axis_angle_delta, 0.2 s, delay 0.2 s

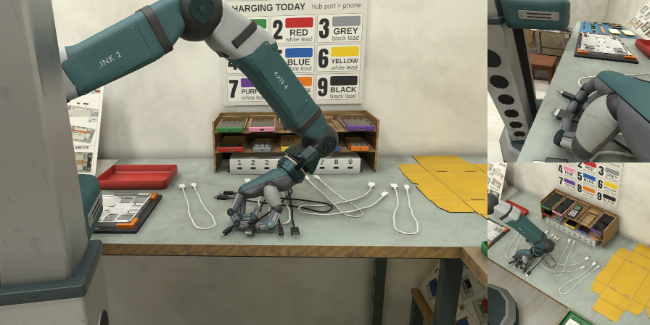R 117 -377 822, -54 25 -80, 41 91 0, 4, tips 18 33 106, 19 60 108, 7 43 71. Base. Camera -589 -264 1178, 95 -14 -29, -15 -99 -3

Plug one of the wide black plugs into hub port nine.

position: 0.6 -0.1 1.9; rotation: 0.42 0.45 0.79 0.9; gripper: 0.0; thumb: 0.1 0.9 -0.4; index: 0.1 -1.0 -0.5; middle: 0.0 0.0 -0.4
